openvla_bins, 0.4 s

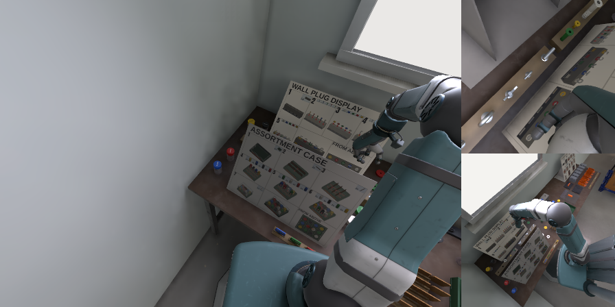R 506 27 752, 51 72 47, -66 -2 75, 17, tips 15 24 124, 16 69 126, 6 44 74. Base. Camera 789, 0 -58 -82

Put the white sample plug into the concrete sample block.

72 107 144 105 62 64 47 128 128 128 128 128 128 128 128 128 128 128 128
